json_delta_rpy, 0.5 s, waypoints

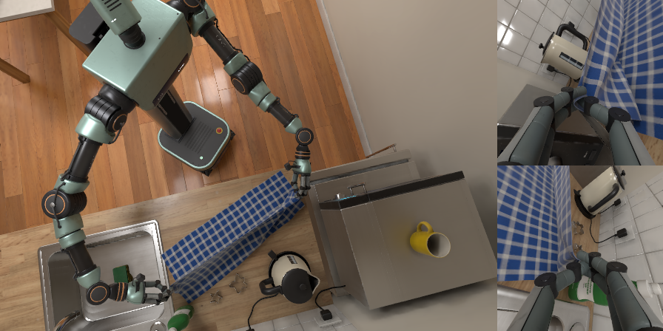R 527 -672 158, 79 34 -51, 61 -31 73, 0, tips 0 6 141, 12 3 147, -12 5 146. L 767 -103 142, 44 -84 -31, -56 1 -83, 0, tips 0 2 144, 12 1 144, -12 -3 147. Camera 627 -266 1225, -9 14 -99, 85 52 0

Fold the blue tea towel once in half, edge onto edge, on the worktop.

{"right": {"position": {"x": -48.2, "y": 22.8, "z": -53.8}, "rotation": {"roll": -10.3, "pitch": -6.6, "yaw": 16.2}, "thumb": {"thumb_x": 0.0, "thumb_y": 24.3, "thumb_z": -18.9}, "index": {"index_x": 0.0, "index_y": -26.7, "index_z": -17.5}, "middle": {"middle_x": 0.0, "middle_y": -27.4, "middle_z": -16.6}}, "left": {"position": {"x": -43.7, "y": 21.6, "z": -48.2}, "rotation": {"roll": 7.4, "pitch": -10.7, "yaw": -13.5}, "thumb": {"thumb_x": 0.0, "thumb_y": -29.7, "thumb_z": -22.0}, "index": {"index_x": 0.0, "index_y": 20.4, "index_z": -12.8}, "middle": {"middle_x": 0.0, "middle_y": 27.0, "middle_z": -17.0}}}
